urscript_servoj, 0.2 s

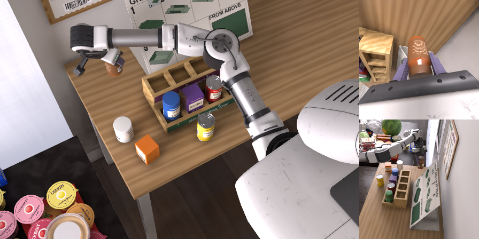R joints 14 106 -95 72 -96 102 -63, 857 142 972, 20 -39 -90, 89 46 0, 51. Torso joints 586. Base. Camera 71 437 2067, 39 -27 -88, -57 -82 0
servoj([0.2525, 1.8486, -1.6626, 1.2486, -1.6786, 1.7871, -1.1052])
rq_move(137)
set_torso([0.586])
set_base([0.000, 0.000, 0.0000])

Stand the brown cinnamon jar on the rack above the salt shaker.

servoj([0.2547, 1.8543, -1.6581, 1.2530, -1.6534, 1.8292, -1.0125])
rq_move(152)
